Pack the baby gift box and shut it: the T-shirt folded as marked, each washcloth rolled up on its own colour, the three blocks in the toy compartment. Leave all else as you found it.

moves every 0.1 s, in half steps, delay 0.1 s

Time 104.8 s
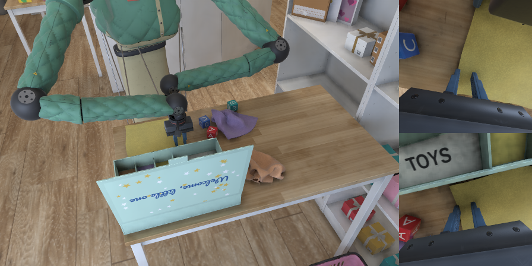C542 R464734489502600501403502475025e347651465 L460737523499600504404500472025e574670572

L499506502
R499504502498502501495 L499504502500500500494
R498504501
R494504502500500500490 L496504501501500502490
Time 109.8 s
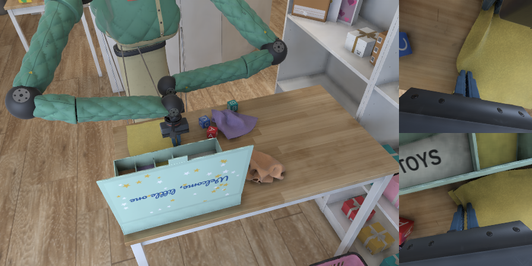C542 R460734488503600501403503476005e342651466 L457738522499600504404500472003e571672571

R496502501
hold
hold
R501500502499500502490
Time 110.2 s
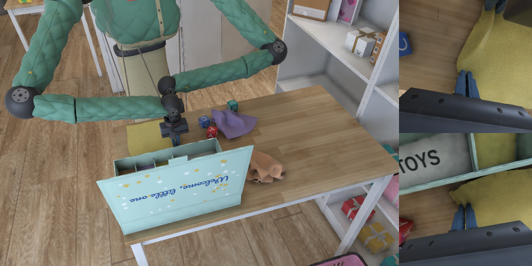C542 R459734488503600501403503476005e342650466 L457738522499600504404500472003e571672571

hold
hold
R499500502
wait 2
R501488502500500500500 L501488504
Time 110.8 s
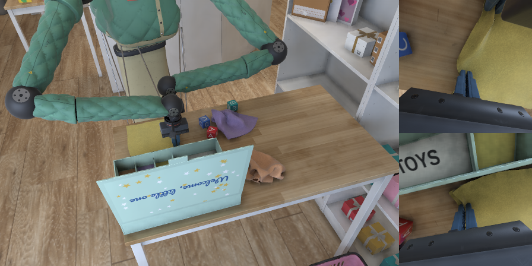C542 R459734488502600501403502476004e342650466 L457738522499600504404500472003e571672571

R501474502 L499472504
R501464502 L499462504e507482488
R499462502 L499458504
R501458502 L499454504
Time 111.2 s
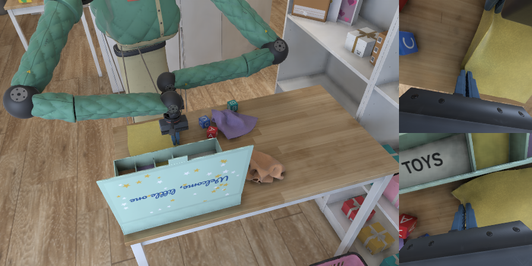C542 R459729488502600501403502476004e342649465 L457732522499600504404500472003e572670569

R500454500 L501452504
R500448500e501474489 L501446504
R501440502e501470487 L499436504
R502430501e503470487 L497426505
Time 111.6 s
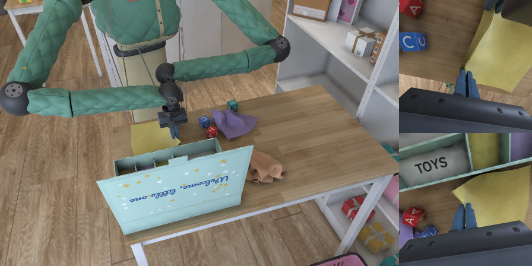C542 R459719487502600501403502476004e341645463 L457721523499600504404500472003e573666567

R503422503e504468486 L497420505
R504414501 L499412502
R505414503 L498412501e505460472
R505416503 L498414501e505460472
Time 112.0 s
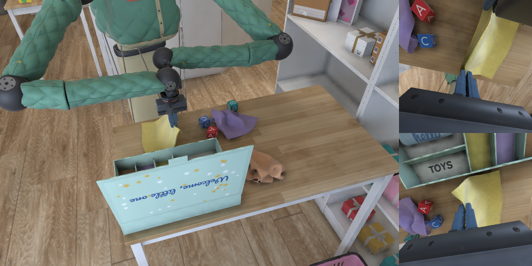C542 R459702487502600501403502476004e340637461 L457704523499600504404500472003e574660562

R505422503 L500418500e505458474
R504430501 L499426502e511434466
R504440501 L497438503e511428466
R504456501 L495454504e506454478
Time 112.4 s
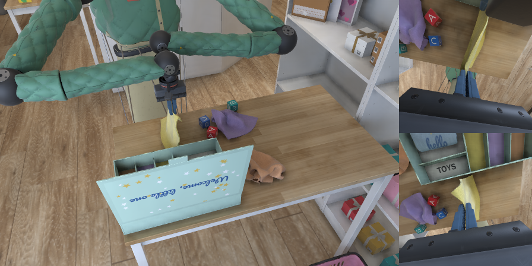C542 R460687487502600501403502476004e341630458 L456687522499600504404500472003e575649555

R503472503 L493472504
R499488502 L490490501
R492500500 L485500498
R482510497 L476512496
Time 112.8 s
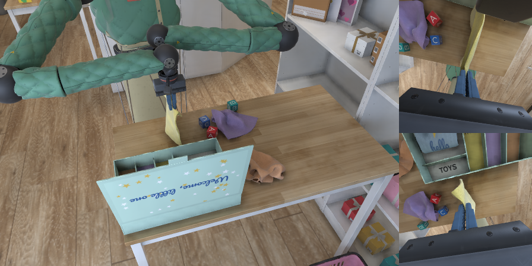C542 R460682487502600501403502476004e342627458 L454683522499600504404500472003e574643550

R474514495 L470518496
R469520492 L467522495
R467522493 L465522493
R465526493 L463526494
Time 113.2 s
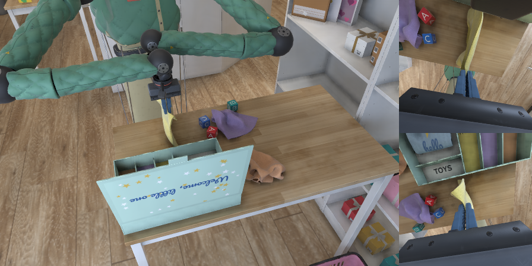C542 R454686485502600501403502476004e336628459 L448687520499600504404501472003e569646547

R465528495 L460528492
R465532493 L459534493
R460538492 L453540495
R456540492e457508518 L452542493
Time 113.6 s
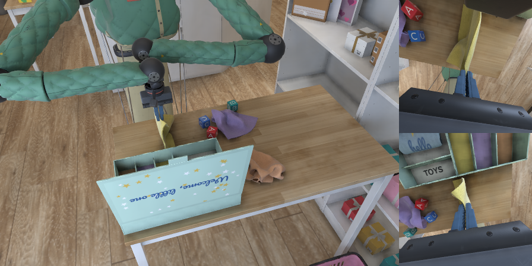C542 R446693484502600501403502476004e327630462 L439694518500600504404501472003e561651542

R456540490e457504518 L450544491
R455540488e457502518 L452544491
R456544490 L454546490
R459542489 L457544489e461522488
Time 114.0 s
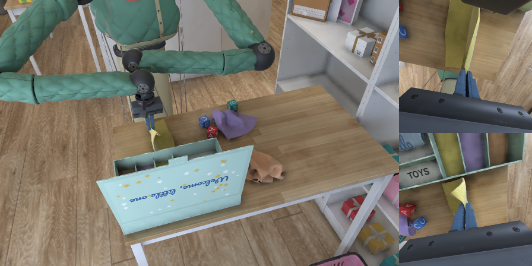C542 R436703481502600501403502476004e317630467 L428704515499600504404501472003e551658539

R462540490 L460542490e464520489
R460542490 L460542490e462522490
R460542490 L459542489e462522490
R460540490 L459540489
